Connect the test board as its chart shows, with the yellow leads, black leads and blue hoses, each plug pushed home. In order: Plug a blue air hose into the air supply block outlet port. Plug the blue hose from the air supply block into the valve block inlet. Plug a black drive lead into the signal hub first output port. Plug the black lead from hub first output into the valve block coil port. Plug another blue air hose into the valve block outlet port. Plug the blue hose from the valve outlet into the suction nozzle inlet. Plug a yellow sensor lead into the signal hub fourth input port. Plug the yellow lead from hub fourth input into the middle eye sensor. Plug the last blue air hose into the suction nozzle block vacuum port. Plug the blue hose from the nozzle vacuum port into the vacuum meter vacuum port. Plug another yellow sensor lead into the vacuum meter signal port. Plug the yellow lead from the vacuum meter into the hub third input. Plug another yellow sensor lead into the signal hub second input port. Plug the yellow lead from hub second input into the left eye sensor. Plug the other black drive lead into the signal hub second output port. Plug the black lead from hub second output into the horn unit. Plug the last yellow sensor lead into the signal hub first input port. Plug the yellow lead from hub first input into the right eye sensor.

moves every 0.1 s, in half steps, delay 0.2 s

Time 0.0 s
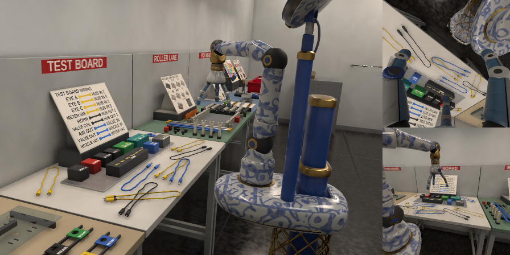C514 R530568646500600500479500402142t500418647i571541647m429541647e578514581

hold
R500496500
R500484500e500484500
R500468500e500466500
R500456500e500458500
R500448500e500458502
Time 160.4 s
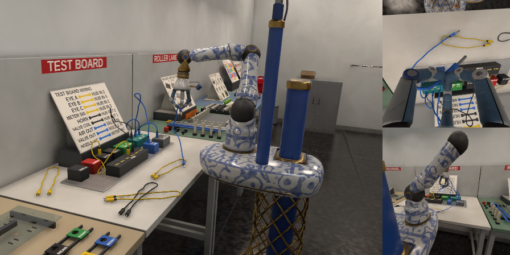C514 R490581667496600493421493439001t500491633i505503628m493507634e572512673

R522498602508480501500
R522500602510480501500
R520498602510480501500e506528521
R518496602510480499500e500530522
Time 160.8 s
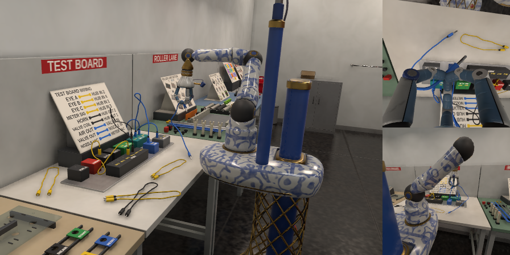C514 R495581692496600498433496426001t500491633i505503628m493507634e577520679

R518498604510480499500e494526520
R516498602512482499500e491522517
R507504587514486501500
R493512568518490503500
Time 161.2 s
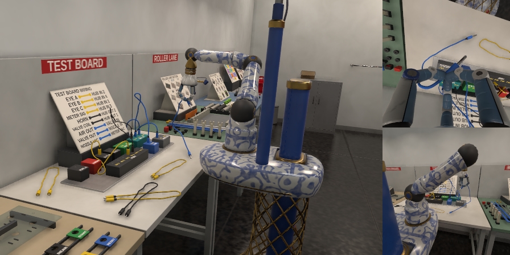C514 R499580715496600503445500417001t500491633i505503628m493507634e576527684

R475526544524496504500
R458538523528504506500
R444546504531510510500e488498501
R436548491533512513500e482496501
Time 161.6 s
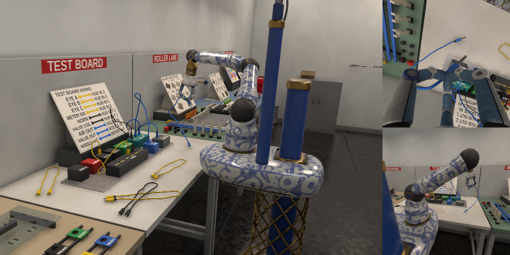C514 R497584729493598516449511415001t500491633i505503628m493507634e573528685

R433550487533512515500e470494502
R431552485533512515500e460494503
R431556485533512515500e449500506
R433558487531512516500
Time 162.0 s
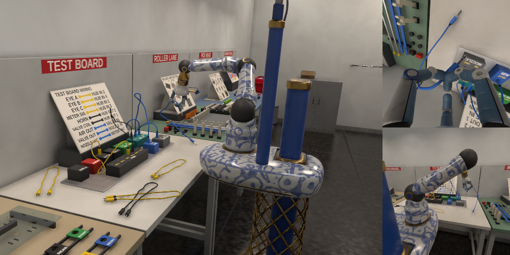C514 R484593728489592537441524423001t500491633i505503628m493507634e569528686

R439558489527510516500
R447556490525508514500
R457552491521506512500e449534514
R465546489513502509500
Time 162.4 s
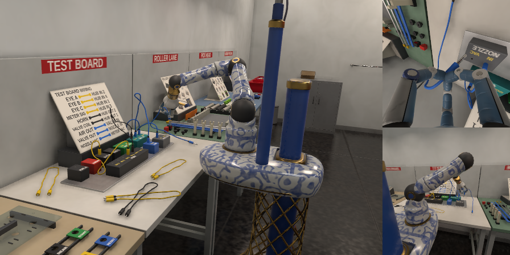C514 R469607727484578560430534437001t500491633i505503628m493508634e553531688

R477534492510502507500
R486520497
R492510497t500511492i493496495m514488487
Rt500510493i494496496m513489488
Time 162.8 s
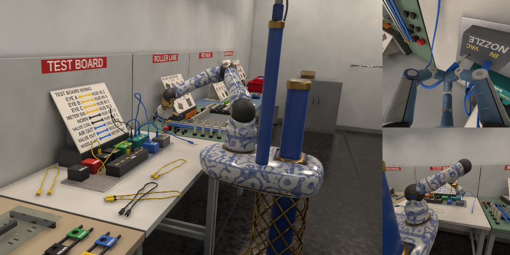C514 R462615725481571568427536442001t500491633i505503628m493508634e546536690

R500500500
hold
Ri493496495
hold
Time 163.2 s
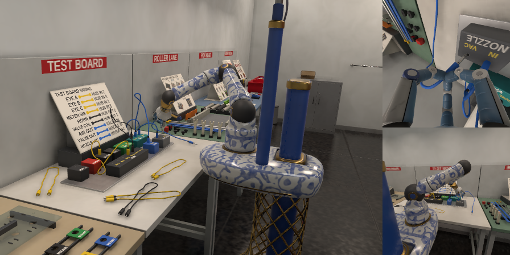C514 R462616725481571568427536442001t500491633i505503629m493508634e546537690

R500500498502500500500
Rt500511492
R500498500
hold
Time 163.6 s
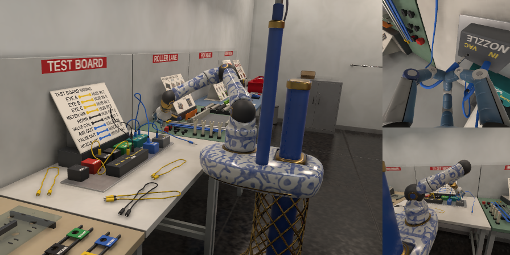C514 R462616725481571568427536442001t500491633i505503629m493508634e546537690

hold
R500500500
hold
hold
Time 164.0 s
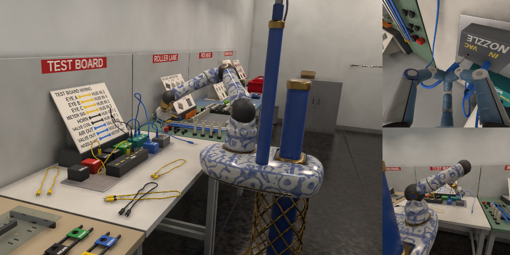C514 R462616725481570568427536442001t500491633i505503629m493508634e546537690

hold
R496510500
R492518499
R490518501
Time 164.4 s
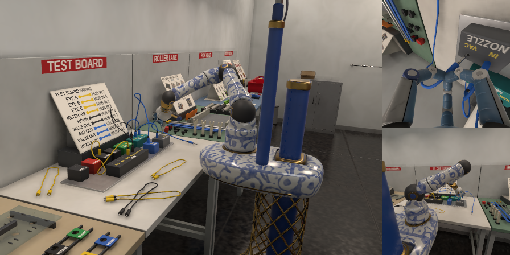C514 R462616725481570568427536442001t500491633i505503629m493508634e546537690

R492512503
R494508506
R494506506
R496506504
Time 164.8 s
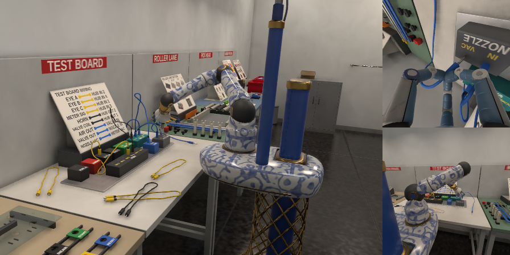C514 R460620726481571568426536443001t500491633i505503629m493508634e543540691

R498506500498500500500
R507506492492500499500e510506505
R513504487484500497500e518502505
R515504481480500494500m514488487
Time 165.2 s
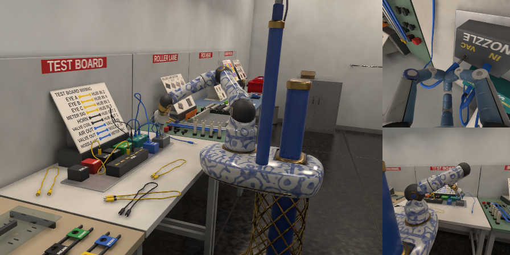C514 R459621726481572567427535442001t500491633i505503629m493508634e543541691

R513504481482500495500t500513491i491495493m516487485
R507502488488498497500t500514489i489494491m518486482
R502502496t500513490i490494492m517487483
Rt500512492i492495494m515488486
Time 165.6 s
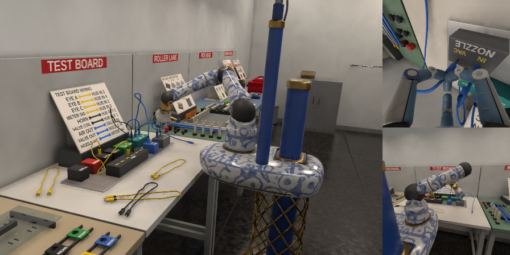C514 R462622722483580558428530438001t500491633i505503629m492508635e546540692

Rt500513491i491495493m517487484
Rt500514489i489494491m518486482
Rt500515489i489493490m519486481
hold
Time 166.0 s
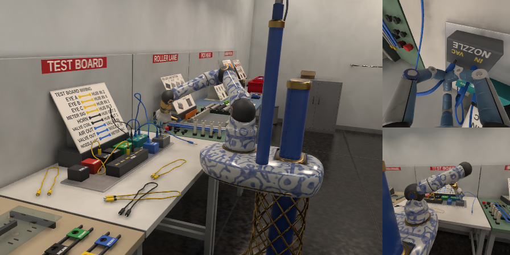C514 R462622722483580557428529437001t500491633i505503629m492507635e546540692

hold
hold
hold
hold
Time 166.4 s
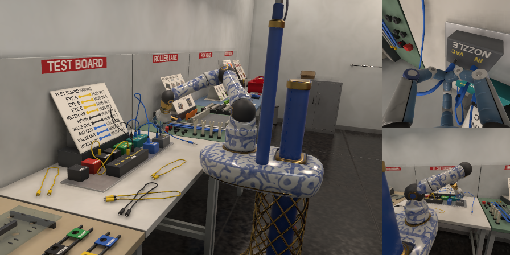C514 R462622722483580557428529437001t500491633i505503629m492508635e546540692

hold
hold
R502508498490500495500
R500516498484500495500
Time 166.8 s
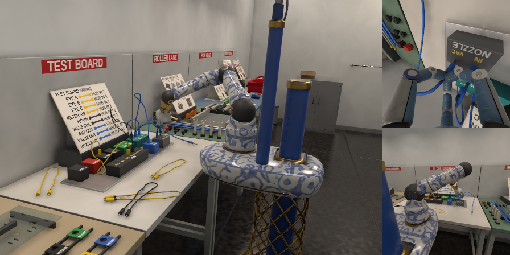C514 R462622722483580557428529437001t500491633i505503629m492508635e546540692

R500520500486500495500
R502522500490500497500
R502524498494500498500
R502528498
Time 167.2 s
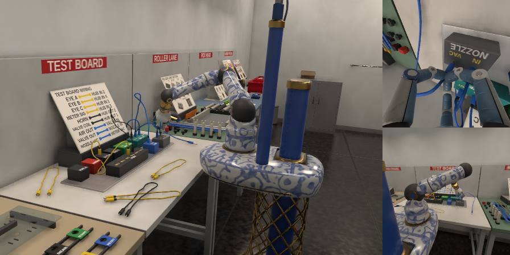C514 R462624722485585550429526435001t500491633i505503629m492507635e546542692

R500530496
R502528496e498520506
R502524496
hold
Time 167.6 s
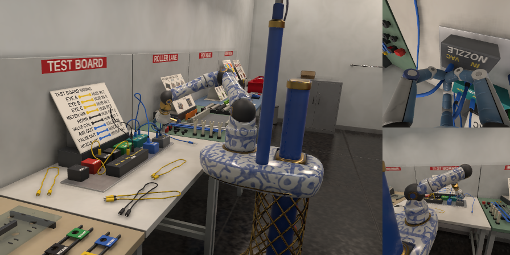C514 R462627722485586549429526435001t500490633i504503629m491507635e545543693

hold
hold
hold
hold
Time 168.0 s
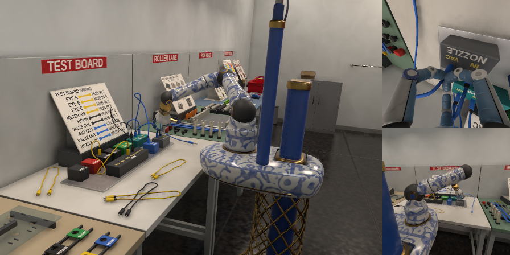C514 R462628722485586549429525434001t500490633i504503628m491507634e545544693

hold
hold
R502514498
R502508498
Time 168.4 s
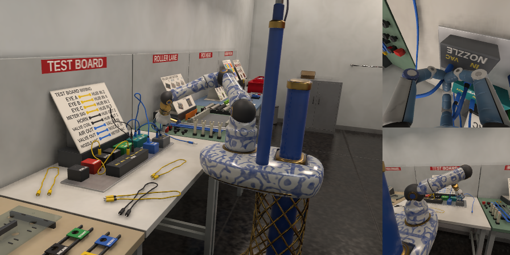C514 R462628722485586549429525434001t500490633i504503628m491507634e545544693

R502504498t500512491i493496495m516489486
R502504498t500504496i500500501m507495494
Rt500494499i510505504m495501498
R502504498t500490500i512507504m492503498
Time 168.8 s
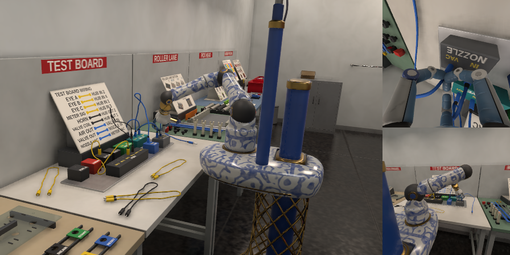C514 R462627722486586549429525434001t500490634i504503629m491507635e545543693

Rt500489500m491504498
Rt500494500m494503499
Rt500499499m498501500
R500498500t500500499i503501500m499501501
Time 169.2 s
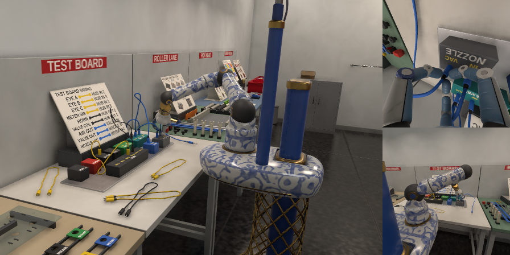C514 R462628722486586549429525434021t500480633i515509633m484509632e546543693

R500492498t500496500i505503500m496502501
R500482496
R503466492
R503448486e511472491
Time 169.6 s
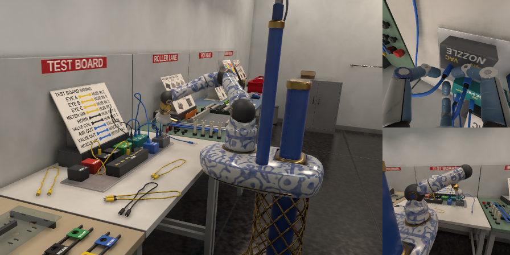C514 R462627721486586548429525434028t500478632i519511633m481511633e546542692

R508442475t500494500i506503500m495503500e515468489
R511442465t500498500i502501500m499501500e515464485
R513444463t500494500i506503500m495503500
R513448465498500498500t500499500i501501500m499501500
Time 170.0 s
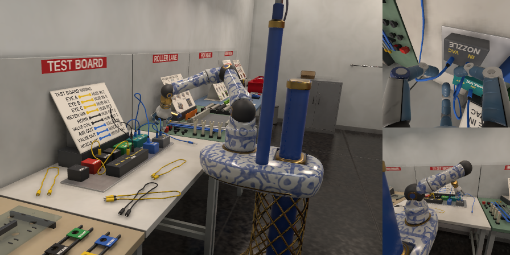C514 R463616717486586549429525434037t500473633i523513633m477513633e549535690

R512458471494498494500t500494502i506503502m494503502
R513468483491494487500t500496502i503502501m496502501
R512480497487488481500t500493506i508504507m492505507
R514492505482486477500i503502503m497502503e493514508
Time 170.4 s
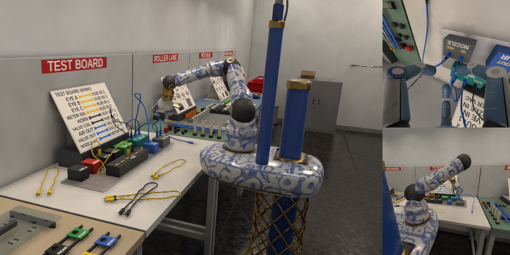C514 R466605710488588546431526433046t500469634i527515634m473515634e551528686

R514500507480484476500t500494507i506503507m494503507
R513500509480484476500t500498502i501500501m499500501
R515500507480484476500t500499500i501501501m499501501
R514500507480482476500t500502496i498499497m502499497
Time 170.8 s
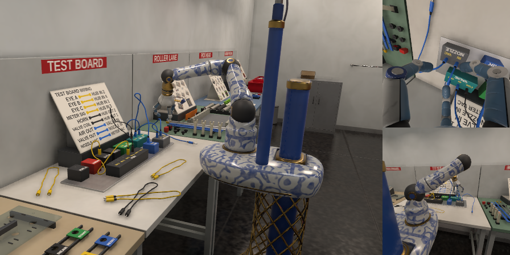C514 R470603710498594533444527422060t500462641i533519640m467519640e549531688

R513500509478482478500t500502497
R513500509478484478500t500503496i498499497m502499497
R515500509477484480500t500502500i497499500m503499500
R513500509477482480500t500506498i492495498m508495498e473528508
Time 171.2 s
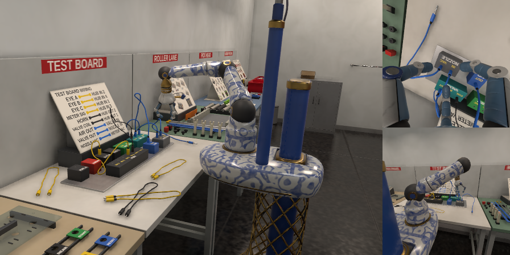C514 R473603712511598517459521411057t500464638i532518638m468518638e544535689

R515500509477482480500t500501499i497498496m503498496
R513500509475484482500t500502496i498499495m502499495e464518499
R514500507475484484500t500501497i500500497m500500497e462508493
R514500507475482484500i498499499m502499499e461506491
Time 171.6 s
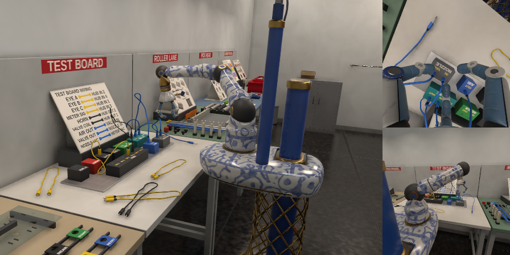C514 R477603713524597501474508404046t500468635i526515635m474515635e538540690

R515500509475484484500t500502499e457510491
R515502509475484484500t500503500i497498500m503498500e455516491
R513500509475484486500t500503500e455520489
R512500507475486488500i498499500m502499500e455522489
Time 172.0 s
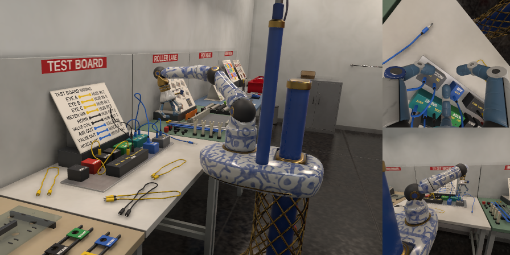C514 R480603715537592486487490401043t500469633i525514633m475514633e529543688

R510500505481490491500t500502499i498499499m502499499e463514487
R508500503488494493500t500505498i494497497m506497497e473502488
R504498502t500502500i499500500m501500500
Rt500502500i497498499m503498499
